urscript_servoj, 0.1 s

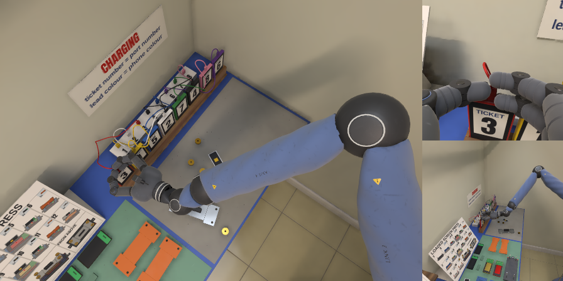R joints -1 117 -41 113 12 -48 -147, 682 -896 1006, 76 -60 -25, -61 -79 2, 1, tips 0 -14 159, 15 5 160, -15 13 160. Torso joints 596. Base. Camera 427 -610 1880, -8 -35 -94, -98 19 1
servoj([-0.0152, 2.0335, -0.7102, 1.9699, 0.2054, -0.8357, -2.5669])
rq_move(254)
set_thumb([0.000, -0.014, 0.159])
set_index([0.015, 0.005, 0.160])
set_middle([-0.015, 0.013, 0.160])
set_torso([0.596])
set_base([0.000, 0.000, 0.0000])

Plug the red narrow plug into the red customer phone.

servoj([-0.0305, 2.0198, -0.7063, 1.9661, 0.2265, -0.8487, -2.5979])
rq_move(255)
set_thumb([0.000, -0.006, 0.154])
set_index([0.015, -0.001, 0.156])
set_middle([-0.015, 0.005, 0.156])
set_torso([0.595])
set_base([0.000, 0.000, -0.0001])
